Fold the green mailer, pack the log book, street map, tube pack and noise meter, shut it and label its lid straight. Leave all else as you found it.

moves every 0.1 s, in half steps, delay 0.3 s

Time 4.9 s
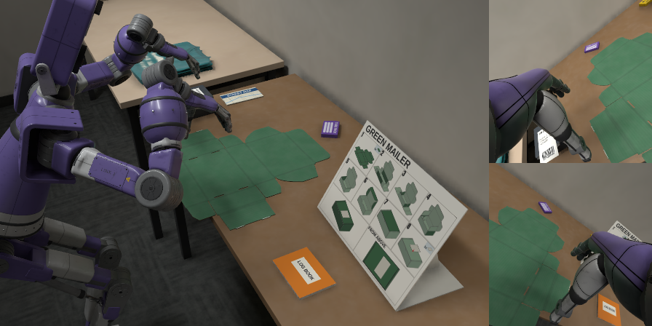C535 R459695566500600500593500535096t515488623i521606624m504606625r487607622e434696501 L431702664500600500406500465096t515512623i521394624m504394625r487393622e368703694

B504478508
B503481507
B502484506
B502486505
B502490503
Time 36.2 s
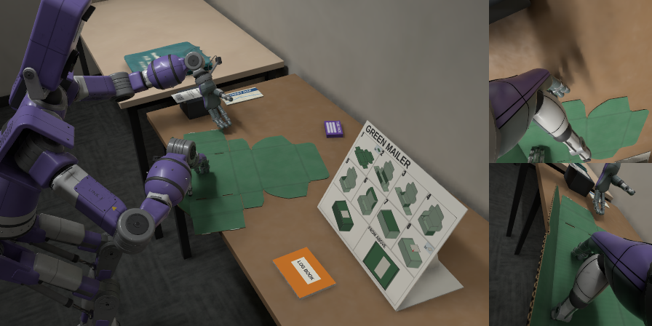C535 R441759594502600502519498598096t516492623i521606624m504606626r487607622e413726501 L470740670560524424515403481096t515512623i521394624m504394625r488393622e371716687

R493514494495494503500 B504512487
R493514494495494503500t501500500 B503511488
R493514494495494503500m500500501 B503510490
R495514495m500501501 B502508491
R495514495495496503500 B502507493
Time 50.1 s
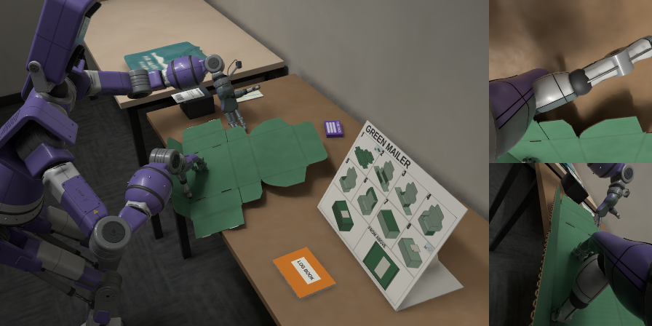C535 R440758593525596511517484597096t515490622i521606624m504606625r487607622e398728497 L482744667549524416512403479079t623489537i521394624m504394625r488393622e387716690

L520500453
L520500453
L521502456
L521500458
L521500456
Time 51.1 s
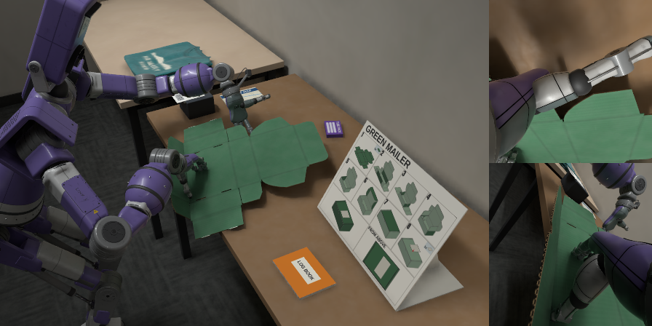C535 R440758593525596511517484597096t516490622i521606624m504607625r487607622e398728497 L491744647549524416513403479079t623489537i521394624m504394625r488393622e396717680

L503502486
Rt498502500 L501502496
hold
hold
Rt497502501
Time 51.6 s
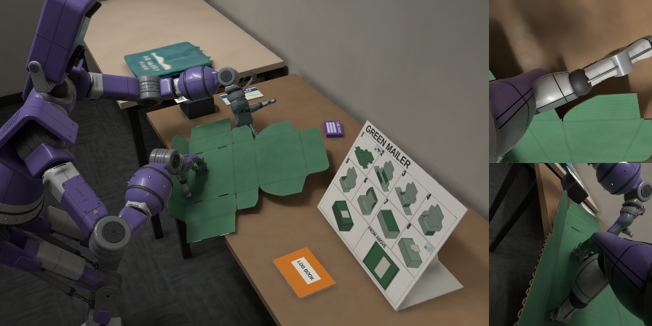C535 R440758593525596512517484597096t517490622i521606624m504606625r487607622e398728497 L495744639548524416512403479079t623489537i521394624m504394625r488393622e399716675

hold
R504504501498500508500
R508502502493500521500t496503500
R507498504494500517500
R505494503499500504500m500499501
R501490502503500495500t501497501
R501488502504500491500t502496501
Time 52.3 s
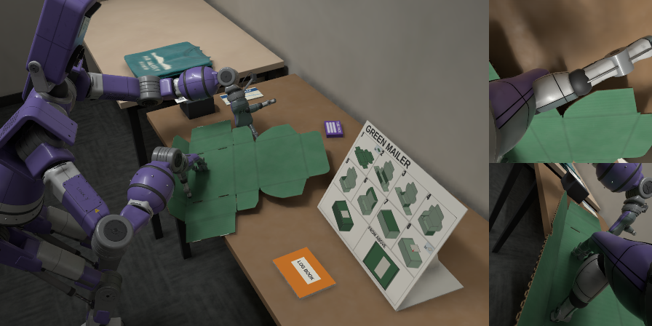C535 R440758594519598509518487598096t515490623i521606624m504607625r487607622e400727498 L495744639549524416512403479079t623489537i521394624m504394625r488393622e399716675

R501488502505500489500t502497500
R501488502505500489500t501499500
R503482505505506497500
R507472506504518507500m500501499
R510464509506528516500
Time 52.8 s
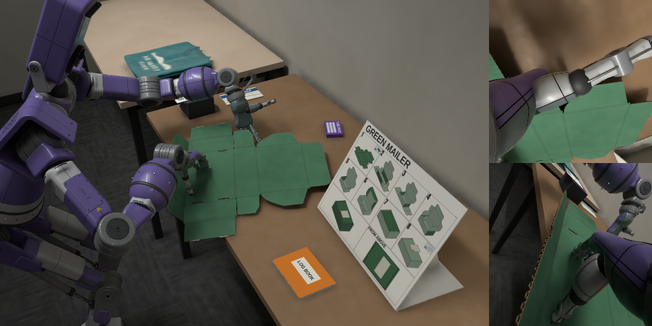C535 R441756594522597511518485597096t515488623i521606624m504606626r487607622e401727498 L495744639549524416512403479079t623489537i521394624m504394625r488393622e399716675

R510462509506530518500
R506468510507528514500
R503476511506528508500
R501484513507526504500
R499484514508526502500
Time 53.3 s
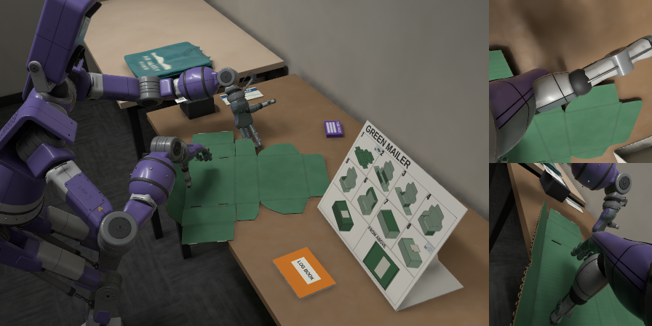C535 R443749596517598512535482592096t515488623i521606624m504607625r487607622e403727501 L495744639549524416512403479079t623489537i521394624m504394625r488393622e399717675

R499484512508526502500
R500484510506526501500
R500484510506526501500
R499484512508526502500
R498488510506520501500
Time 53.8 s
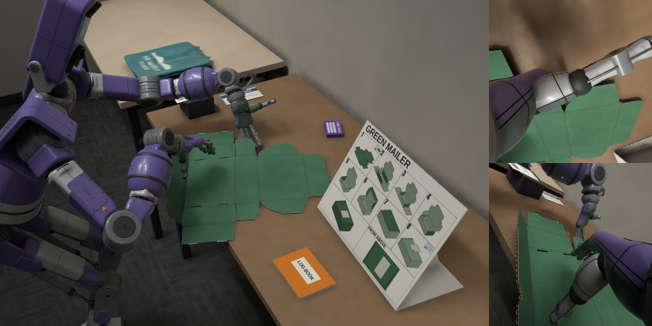C535 R443743599516598515557479580096t515488623i521606624m504607625r487607622e403731506 L495744639549524416512403479079t623489537i521394624m504394625r488393622e399717675

hold
hold
R500500500
Rt504500500
Rt519511501
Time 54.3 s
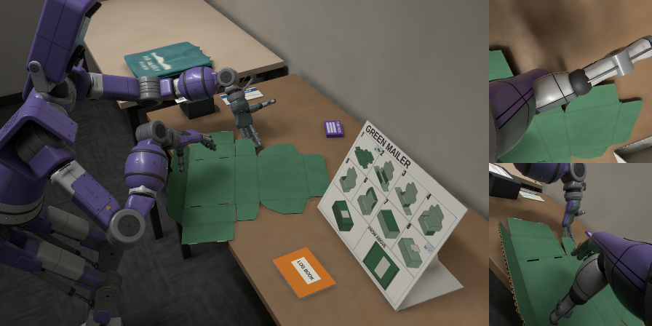C535 R443740602517597517571476566096t515488623i521606624m504607625r487607622e404734511 L495744639549524416512403479079t623489537i521394624m504394625r488393622e399716675

Rt519512501
Rt515514499
Rt510509498
Rt507505498
hold
Rt504500499
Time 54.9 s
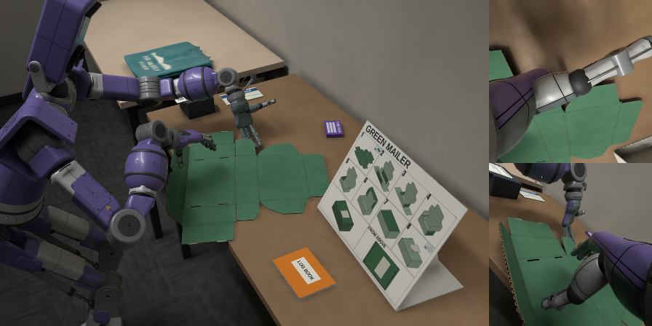C535 R443740602517597517571476567091t534500624i521606624m504607625r487607622e404734511 L495744639549524416512403479079t623489537i521394624m504394625r488393622e399717675

Rt504500500
Rt504500500
Rt503501499
Rt503501499
Rt503500499
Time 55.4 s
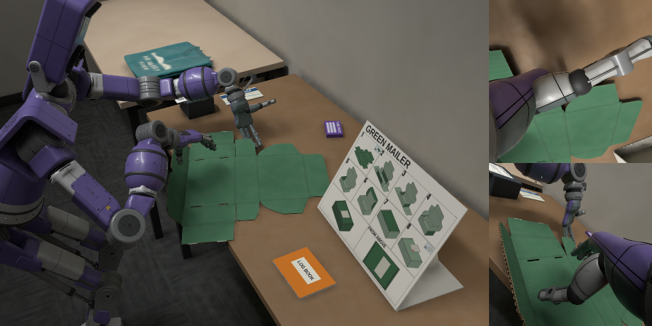C535 R443740602517597517571476567087t543504622i521606624m504607625r487607622e404734511 L495744639549524416512403479079t623489537i521394624m504394625r488393622e399717675

Rt500498500i500498500m500495500r500497500
R502508492498496500500t470483502i500501500m500499500r500501500
R505518481494492501500t469483502m500501500r500501500
R509526471491488502500i500501500
R510528467489486501500
R510528467489486501500t497499499
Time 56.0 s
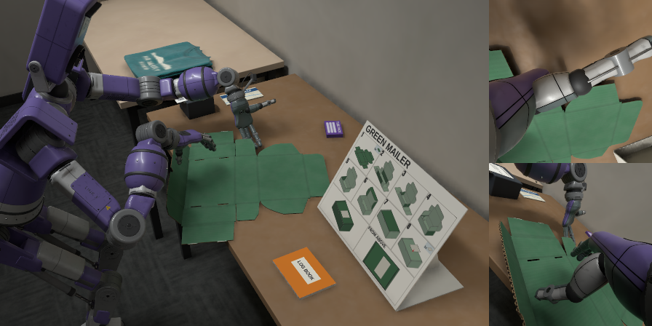C535 R443741601517597517570476567089t541500623i521604624m504604625r488605622e404734511 L495744639549524416512403479079t623489537i521394624m504394625r488393622e399717675

R509528465491486502500t498500500
R508528467491486502500
R510528467489486501500
R508526477491490502500
R503522488e497492489
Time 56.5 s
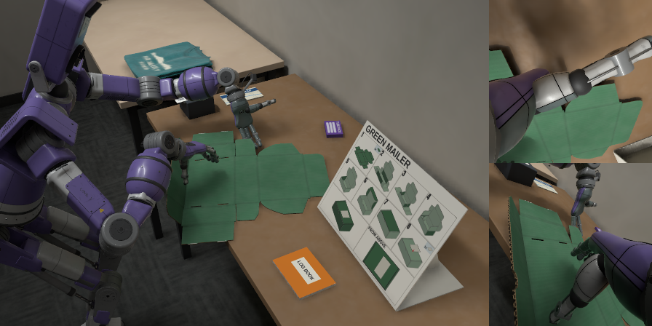C535 R445748593514598510561483577096t516488623i521605624m504606625r487607622e401730502 L495744639549524416512403479079t623489537i521394624m504394625r488393622e399717675

R501520496
R500518498
R500520502
R500520502
R498516501502498499500
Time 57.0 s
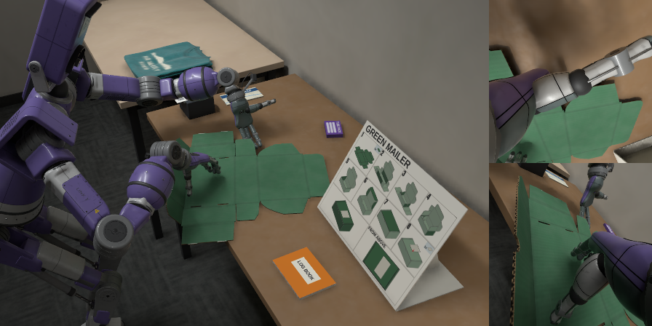C535 R447754588513599505556488582096t515488623i521605624m504606625r487607622e399728498 L495744639549524416512403479079t623489537i521394624m504394625r488393622e399717675

R498508500503498495500
R497504497504500491500
R496502499505502489500t501500500
R496502499505500487500
R497502497508500485500
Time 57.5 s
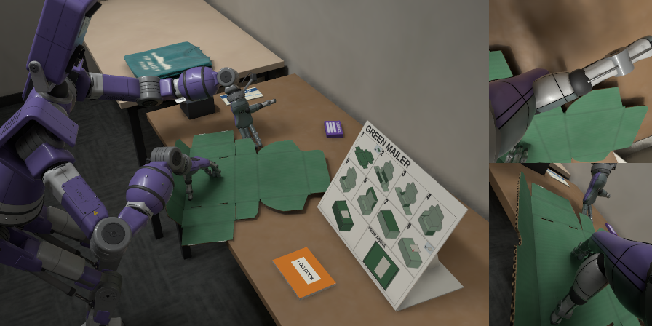C535 R446758588514599507555487582096t515488623i521605624m504606625r487607622e397729498 L495744639549524416512403479079t623489537i521394624m504394625r488393622e399716675

R495502497508500485500
R497502497507500487500
R496502499505500487500
R496502499506500485500t502501500
R497502497505500489500
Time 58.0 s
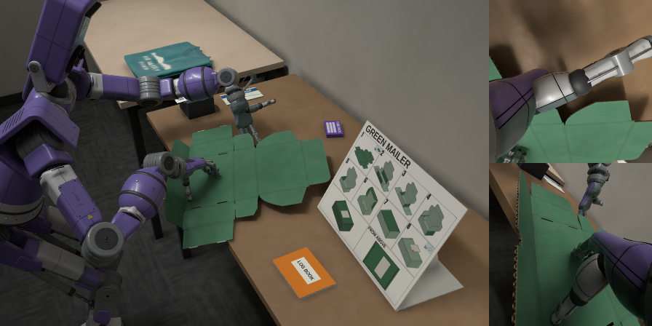C535 R446758588524596511554477581096t514487623i521605624m504607625r487607622e393731495 L495744639549524416512403479079t623489537i521394624m504394625r488393622e399716675

hold
R502504500502500499500
hold
hold
Rt502502501
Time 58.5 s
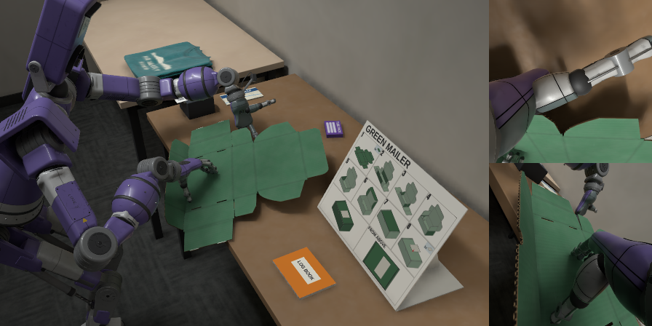C535 R445757587534593514551469580096t515488623i521605624m504607625r487607622e389732492 L495744639549524416512403479079t623489537i521394624m504394625r488393622e399716675

Rt502503501
R500502500
Rt502504501
Rt502504501
Rt502504501
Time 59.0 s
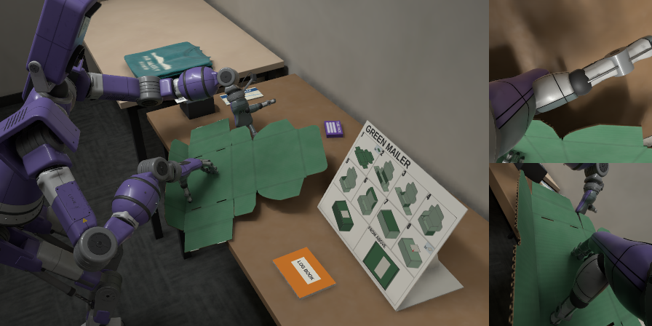C535 R445757587534593515551469580096t515487622i521605624m504607625r487607622e389732493 L495744639549524416512403479079t623489537i521394624m504394625r488393622e399716675

hold
hold
hold
hold
hold
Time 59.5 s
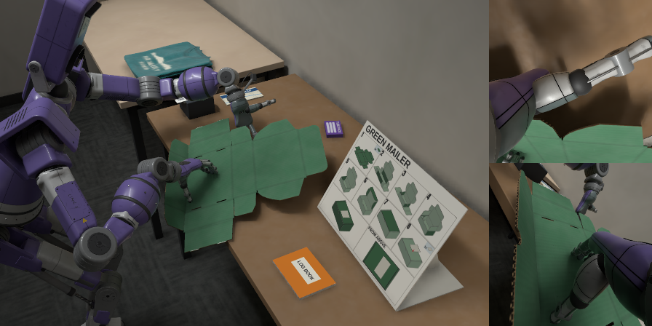C535 R445757587534593515551469580096t515488623i521605624m504607625r487607622e388732492 L495744639549524416512403479079t623489537i521394624m504394625r488393622e399716675

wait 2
L506498493495504497500
L512496486487508493500
L514496485485512492500
L512494486485512492500
L504486483482512491500
L494482482478510490500
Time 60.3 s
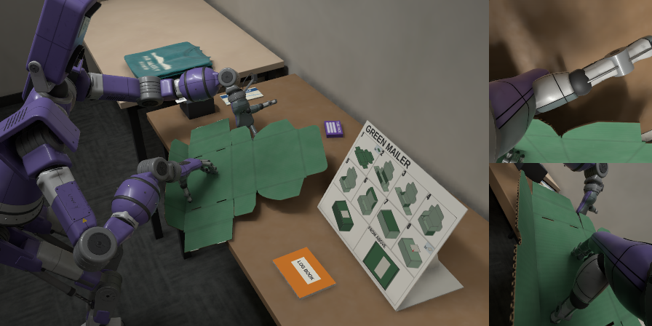C535 R445757587534593515551469580096t515489623i521605624m504607625r487607622e388732492 L496743637547519414509402483079t623489537i521394624m504394625r488393622e400716673

L490482481476510490500
L490480481476512490500
L491478487478510488500
L491476496482506489500
L492474498482506489500
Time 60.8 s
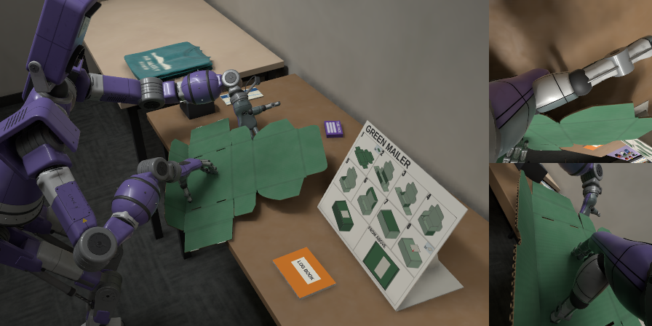C535 R445757587534593515551469580096t515489623i521605624m504607625r487607622e388732492 L496739633539500408500400500079t623489537i521394624m504394625r488393622e402717670

Rt501503500 L492472498482506489500
L495484497
L498494500497500497500
hold
hold
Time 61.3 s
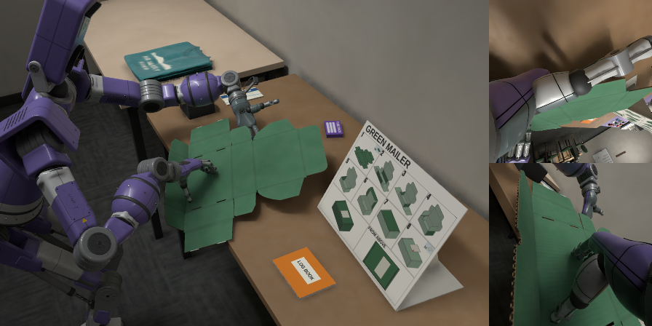C535 R445757587534593515551469580096t515489623i521605624m504607625r487607622e388732492 L493732631531480407491402518079t623489537i521394624m504394625r488393622e401719670

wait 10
Rt500502501
hold
hold
hold
hold
Rt500503500
hold
hold
Rt500503501
hold
hold
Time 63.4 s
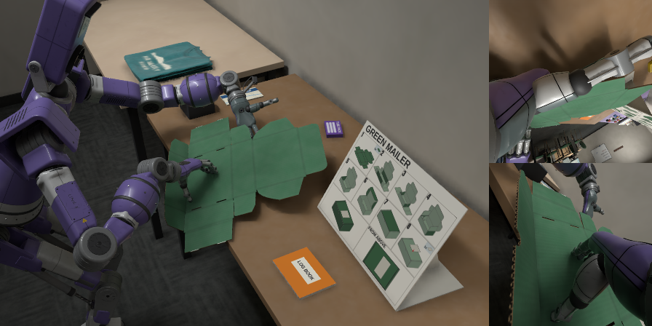C535 R445757587534593515551469580096t515490623i521605624m504607625r487607622e388732492 L493731631531478407490402519079t623489537i521394624m504394625r488393622e400720670

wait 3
L499498498499506487500
L495496497498510475500
L495494497496512468500
L495494497497512468500
L495494497500510475500
R501502502500500502500 L496496499500506484500
R503504503499500506500 L498500500501506488500
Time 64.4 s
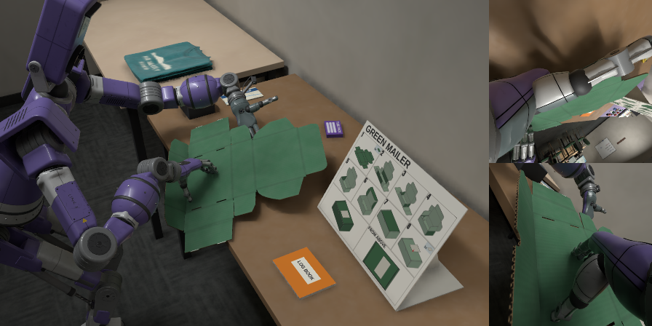C535 R445757587534593515551469580096t515490623i521605624m504607625r487607622e388732492 L492730630522473406477405522079t623489537i521394624m504394625r488393622e400721669

R505504503498500510500t501502500 L498504500501504488500
R506506501495500513500m500500501 L497504497504504484500
R506508501495500513500 L495504497506504483500
R506510501493500513500t500501500 L495504497506504483500
R504510501493500513500 L495504497507506487500
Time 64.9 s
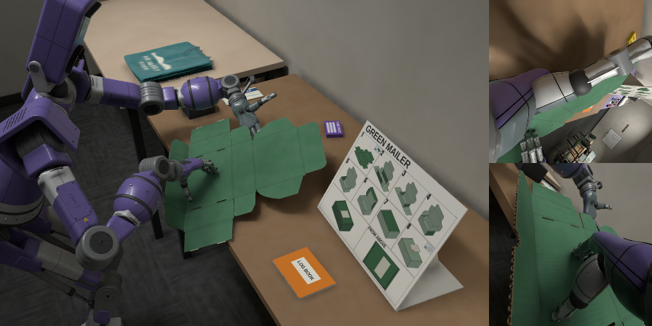C535 R445757588530594514552472581096t515490623i521605624m504606625r487607622e390732493 L490729630511471405463410523080t623489537i521394624m504394625r488393622e401721668

R506512501492500515500 L495504497507504489500
R506512501492502517500t499498501 L495502497506504491500
R504512501492502517500t499497501 L493504496506502491500e491506510
R504514501490500516500t499497500m500502501 L493504496506502491500e491506510
R504516501490500516500 L493506496504504493500e495506505
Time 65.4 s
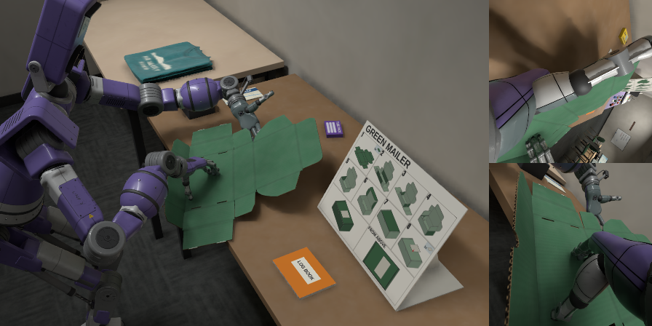C535 R446758588521597510554480582096t516492623i521605624m504605625r487607622e395730496 L489731629504476403452414519081t623489537i521392624m504392625r488393622e400722668

R504516501490500516500t500499500 L495506497503504495500
R504518501492500517500m500503501 L495506497503504497500
R504518501490500516500 L493506496505504497500r500502500
R502518500490500516500 L493506496503504497500
R502518500490500516500m499504501 L492504498503504497500m499501500
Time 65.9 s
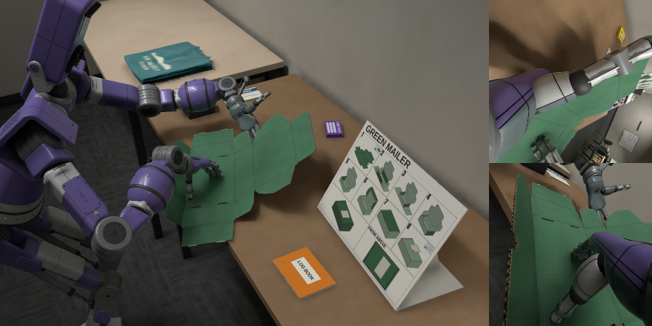C535 R447758588511599506556489582096t515488623i521605624m504605625r487607622e399729499 L487733629500481402446417516081t623489537i521392623m504392625r488392622e398724670

Rm500505501 L486494497501504496500r499502501
L480484497501502496500m500501500
Rm499506500 L476480498i501500500r500503501
L476480498
L474482498498500500500i500499500
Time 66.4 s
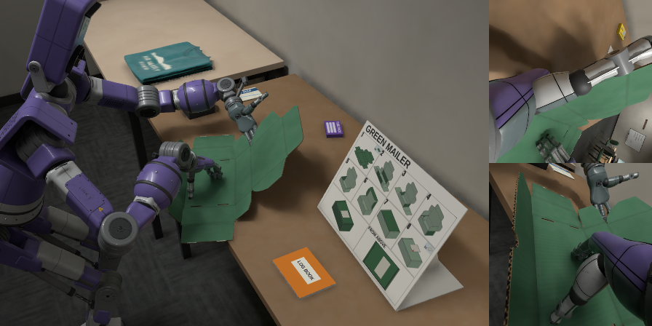C535 R447759589502600502556497583096t515488623i521605624m504604626r487607622e402729502 L484734629497484401443419515081t623489537i521393624m504393625r488391621e396725671

Rm500506499 L471484499i500498499r500506502
Rm500507499 L471488499i500501500r500505502
L471490499
L469494499
Rm499505500 L471496499
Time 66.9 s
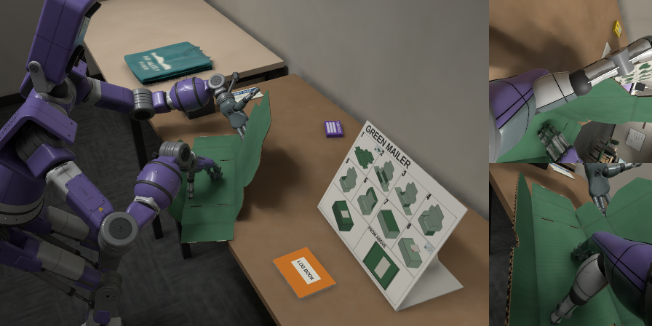C535 R447759589502600502556497583096t515488623i521605624m504605626r487607622e402729502 L477729628497485401442420514080t623489537i521393624m504393625r488388620e389730676

L482498500
Rt501500500
hold
Rm499503500
R500512500495502505500
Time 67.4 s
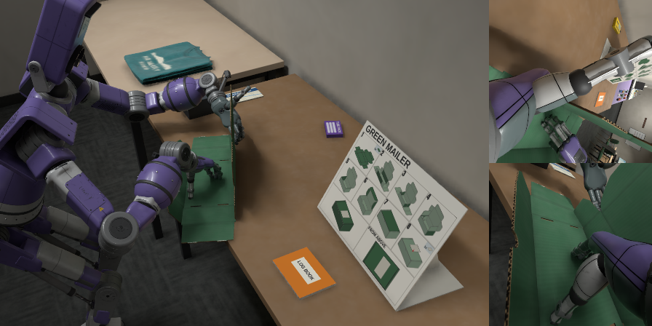C535 R447759589502600502556497583096t515488623i521605624m504608625r487607622e402729502 L471728628497485401441420514079t623489537i521394624m504394625r489387620e384733679

R500508502487506509500m499502501
R499504506482512514500t501501500
R499504506485510513500
Rm498501501
Rt499499500
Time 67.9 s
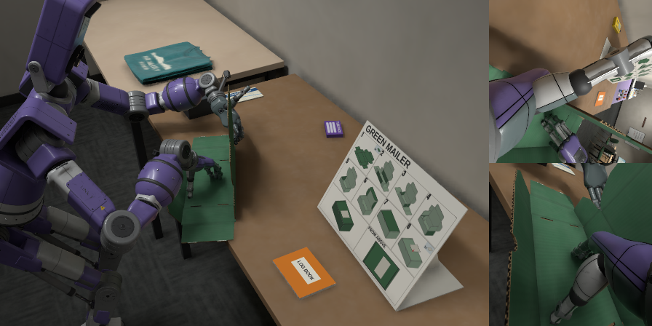C535 R447758589499600498558502581096t515487623i521605624m504608625r487607622e403728503 L471727628497484401441420515079t623489537i522394624m504394625r489387620e384733679

hold
Rm499501500
Rt511510502
Rt520518502
Rt519532502
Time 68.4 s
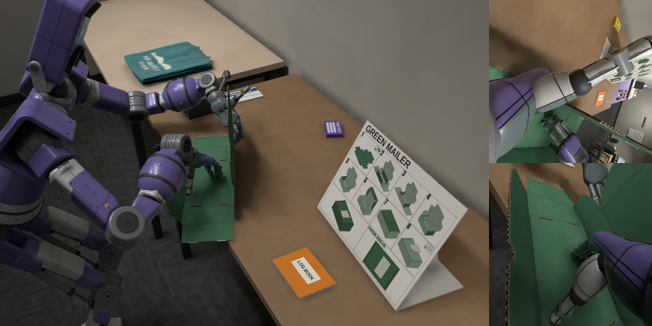C535 R447757590497600495560506579096t515487623i521605624m504608625r487607622e406728506 L471727628497484401442420515079t623489537i522394624m504394625r489388620e384733679

Rt513536499
Rt509538494
Rt506538488
Rt503535485
Rt502523488
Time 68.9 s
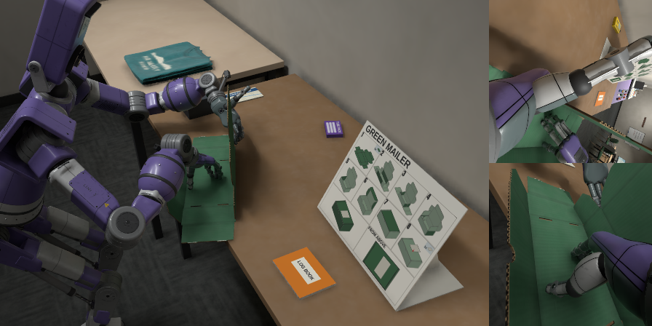C535 R447758590497600495560506579068t537524625i521605624m504608625r487607622e406728506 L471727628497484401442420515079t623489537i522394624m504394625r489388620e384733679

Rt502511493
hold
Rt507501497
Rt518503491
Rt518503490
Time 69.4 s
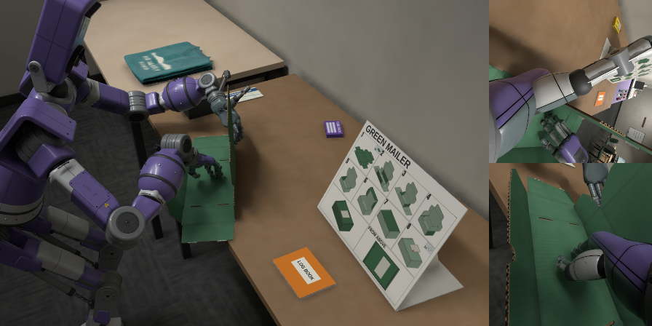C535 R447758590497600495560506579027t544565609i521605624m504608625r487607622e406728506 L471727628497484401442420515079t623489537i521394624m504394625r489388620e384733679

R499512498495502503500t517504488
R494516501498512500500t510503492
R488518505503522497500
R488520507503528495500t503501498
R488520507503528495500t502500498
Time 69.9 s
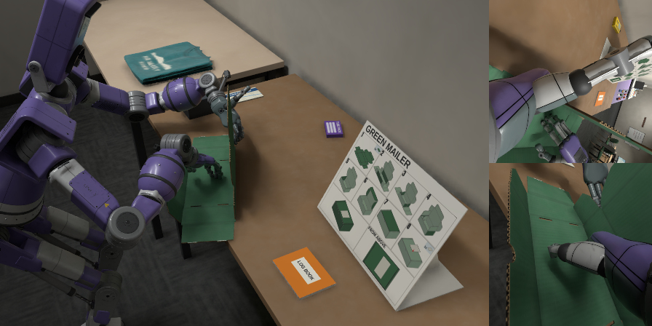C535 R446758590497600495561505579023t566568596i521605624m504608625r487607622e406728506 L471727628497484401442420515079t623489537i522394624m504394625r489388620e384733679

R489520510503528495500
R489520510505530495500t500500499m499500501
R491520512506530493500
R493520511504528493500m499500501
R493518513503528495500e488526524
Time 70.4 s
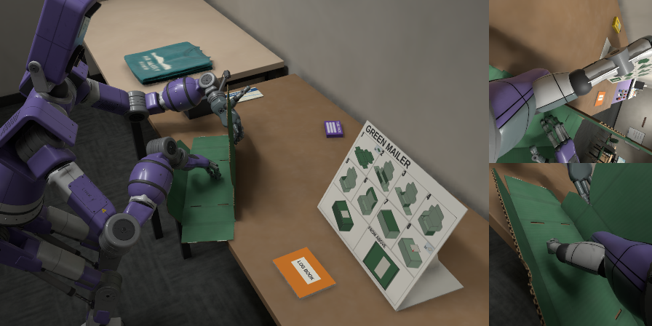C535 R444760593506600503578494562022t571570592i521605624m504608625r487607622e401734507 L471727628497484401442420515079t623489537i522394624m504394625r489388620e384733679

R493518513505530495500e487526528 L498502500
R495518513505530495500t499501500 L492502498500500500500
R495518511506528493500t499501499 L484502498500500498500
R497518512506528493500 L478504499499500498500
R497516514505528495500 L478506499499500498500
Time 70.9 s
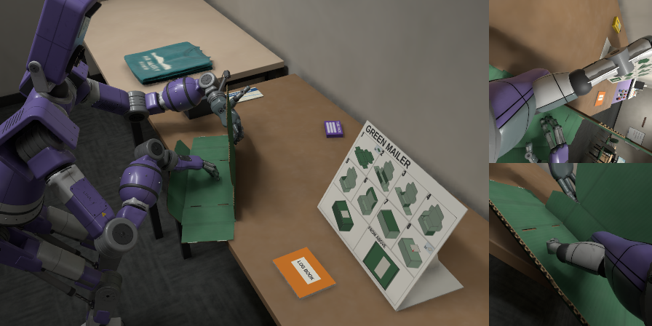C535 R442762596517598508590482539023t570570592i521605624m504610625r487607622e396741512 L470727628496484401441420515079t623489537i522394624m504394625r489388620e383733679

R499516514505528495500t499501499i500501500m499497501 L478506499499500498500
R499514512506528493500 L480506499500502498500
R501512506505518497500t500499501 L478508499500502498500
R501510502t501499501 L478510499499500496500
R502510499499502504500i500502499m500497501 L478512499
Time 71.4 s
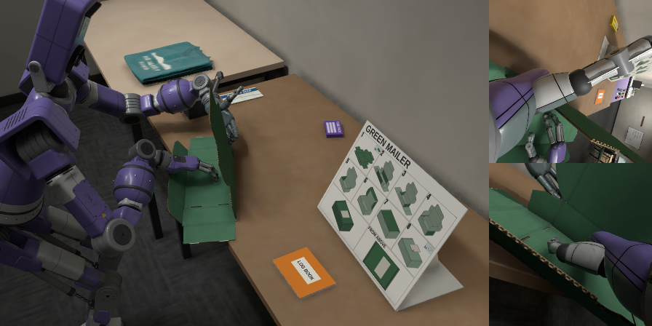C535 R442763600528596509595471515022t569572590i521605624m503611625r487607622e391749520 L465728628496484401438423515079t623489537i522394624m504394625r490390621e378736681

L478514499500500498500
L478516499500502498500
Ri500503499 L480518499500500498500
L484520500500500500500
L484520500500500500500
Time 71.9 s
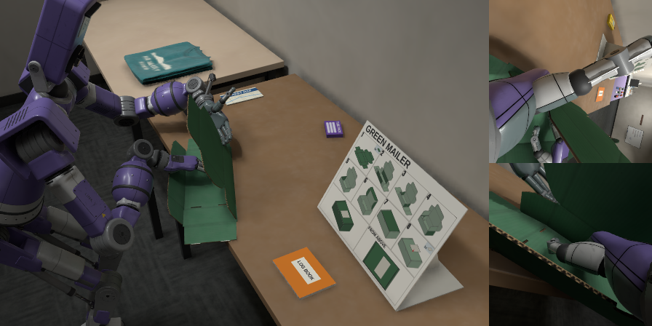C535 R442763601531595509594468510022t569571591i521604625m503610625r487607622e389751524 L459729628495485401434426515079t623489537i522394624m504394625r491392621e373739682

Ri500501500m500496502 L485520501500500498500
Rt499501499i500499500 L485520501499500498500
Rm499498501
hold
Rt501499501
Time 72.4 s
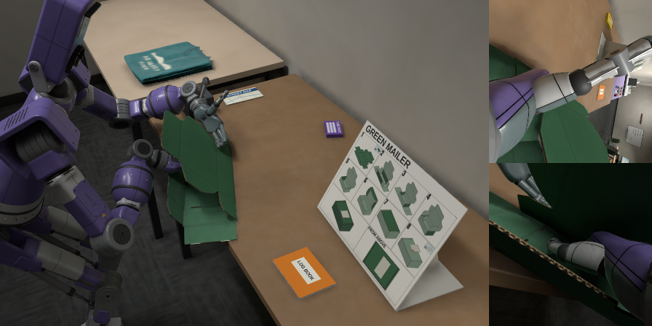C535 R442763601531595509594468510023t570571591i521607624m504610624r487607622e389751524 L455732628495485401432429514079t623489537i522394624m504394625r491394622e367742683

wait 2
L500496498501494506500
R502510499 L505488497500488508500e493494513
L519480498500490510500
L536480503498496510500
R502510499 L548484506500498510500
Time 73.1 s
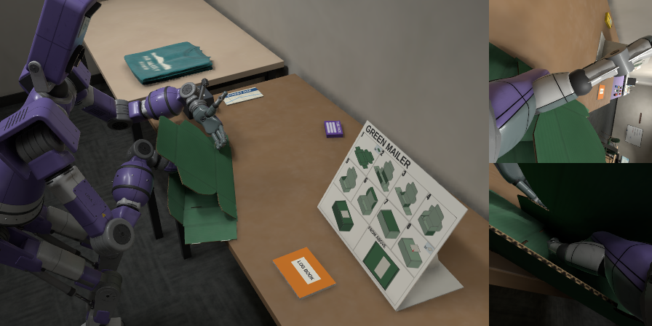C535 R442764601531595509594469510023t570570592i521606624m503611624r487607622e389751524 L454733628495485401431429514079t623489537i522394624m504394625r489393622e366742683

Rt499501499 L550488504499498512500
L550494504499500512500
L549498504500500510500
Rt501499500 L545504503500498508500
Rt501499501 L541510502501498506500
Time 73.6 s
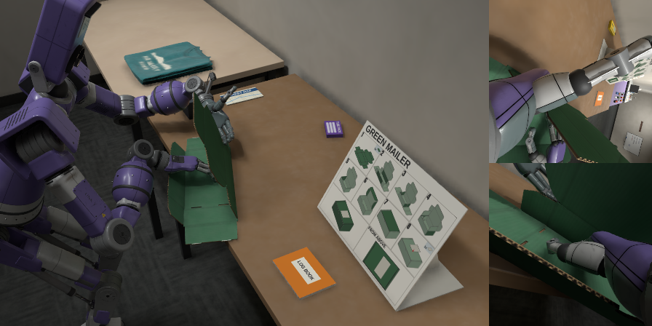C535 R442764601531595509594468510023t569571591i521606624m503611624r487607622e389751524 L463728628501484401437424512079t623489537i522394624m504394625r488393622e374738683

L537514501
L533514502
L520510501
hold
hold
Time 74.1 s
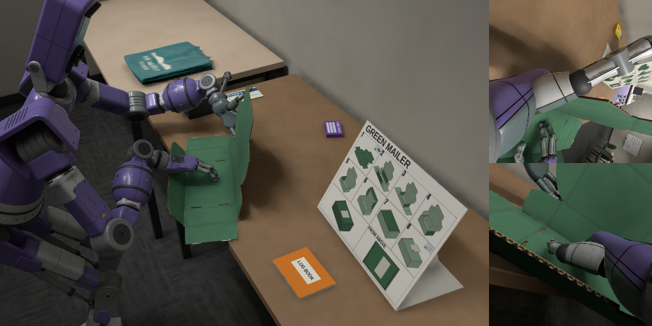C535 R442764601531595508594468510023t570571591i521606624m503611624r487607622e389751524 L473729629501484401442420512079t623489537i522394624m504394625r488393622e384733678

Rt500501499
Rt499501499 L502502500
L508506502
L512510503
Rt501499500 L514512501
